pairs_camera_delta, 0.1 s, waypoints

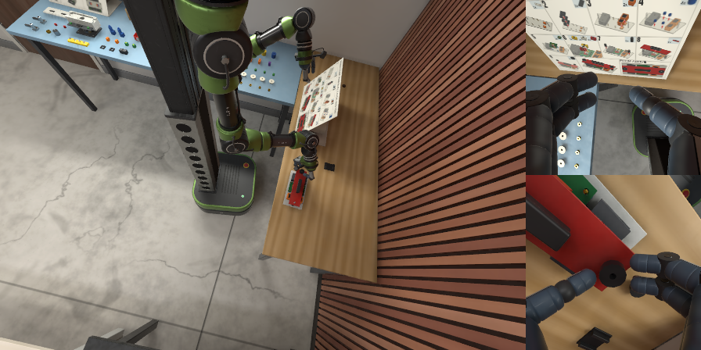R 202 -18 1148, -15 36 92, -55 -80 22, 30, tips 0 -24 129, 12 23 131, -12 23 130. L 215 -460 1009, 34 25 91, -23 96 -17, 32, tips 0 25 146, 12 -24 147, -12 -24 147. Base. Camera 1069, 11 -39 -91

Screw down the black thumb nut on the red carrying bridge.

R: position x=+1 y=+1 z=+6 rotation rx=+5.5 ry=-17.9 rz=-44.5 grip=+1 thumb thumb_x=+0 thumb_y=+0 thumb_z=+0 index index_x=+0 index_y=+0 index_z=-1 middle middle_x=+0 middle_y=-1 middle_z=+0 | L: position x=+0 y=+0 z=+0 rotation rx=-0.2 ry=+0.1 rz=+0.3 grip=+1 thumb thumb_x=+0 thumb_y=+1 thumb_z=-1 index index_x=+0 index_y=-1 index_z=-1 middle middle_x=+0 middle_y=+0 middle_z=-1 | base forward=+0 left=+0 turn_left=+0.0
